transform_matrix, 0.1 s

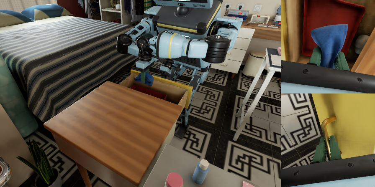R 349 14 52, 57 9 -82, 81 14 57, 10. L 514 8 171, 0 0 -100, 99 15 0, 26. Base. Camera 1115 478 620, -63 -52 -58, -64 77 1
right matrix: -0.171 0.807 0.566 0.349 0.985 0.144 0.092 0.014 -0.007 0.573 -0.820 0.052; gripper: 0.010
left matrix: -0.153 0.988 0.000 0.514 0.988 0.153 0.003 0.008 0.003 0.001 -1.000 0.171; gripper: 0.026
base: 0.000 0.000 0.000

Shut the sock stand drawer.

right matrix: -0.166 0.809 0.564 0.349 0.986 0.137 0.094 0.014 -0.002 0.572 -0.820 0.052; gripper: 0.000
left matrix: -0.162 0.987 0.000 0.515 0.987 0.162 0.003 0.002 0.003 0.001 -1.000 0.137; gripper: 0.025
